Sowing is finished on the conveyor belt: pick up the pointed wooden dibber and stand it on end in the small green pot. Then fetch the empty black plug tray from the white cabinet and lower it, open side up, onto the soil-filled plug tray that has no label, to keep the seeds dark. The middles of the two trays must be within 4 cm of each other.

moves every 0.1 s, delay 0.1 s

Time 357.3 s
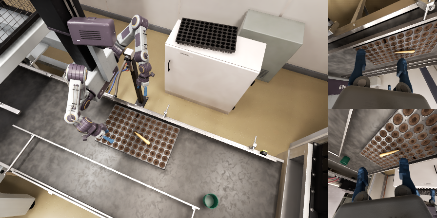C564 R422756332545589494447532579072e396678386 L463767414482592466555481419072e464693490

hold
B501501498
B502503494
B504506488
B506509482
B509511476
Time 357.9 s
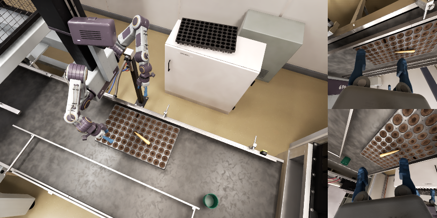C564 R421756332545589493449532580072e397678387 L464767413481592466554481418072e468693488

B511514470
B513517464
B515520458
B518522453
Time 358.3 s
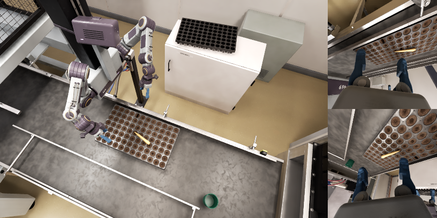C564 R418756334544589489457532584072e399678391 L469767410478592468546481413072e481693484

B520524448
B521526443
B523529438
B525531434
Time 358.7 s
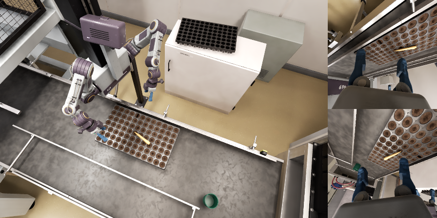C564 R413756336542589482471532590072e404678396 L475767403473592472531481407072e500693474

B526532430
B528533426
B529535423
B530536420
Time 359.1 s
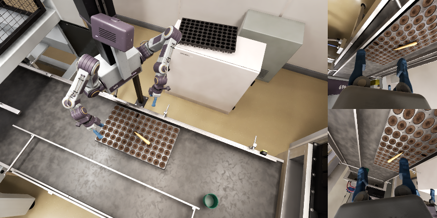C564 R407756341537589474490532594072e411678401 L482767393468592478511481402072e522693457

B531537418
B532538416
B533539415
B534540413
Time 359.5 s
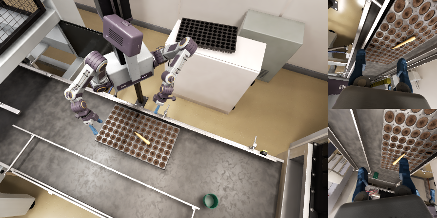C564 R402756347530589465513532594072e421678405 L488767380464592487487481403072e541693432

B534540412
B534540412
B534540412
B534539412
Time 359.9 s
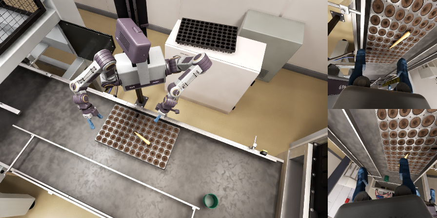C564 R399756357519589458540532586072e432678406 L490767364461592498460481411072e555693402

B533539413
B532538415
B531538417
B531537420
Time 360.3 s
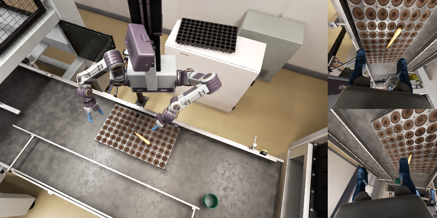C564 R398756364509589455558532575072e442678405 L488767351462592506441481422072e561693370

B530536422
B529534425
B527533428
B525531432
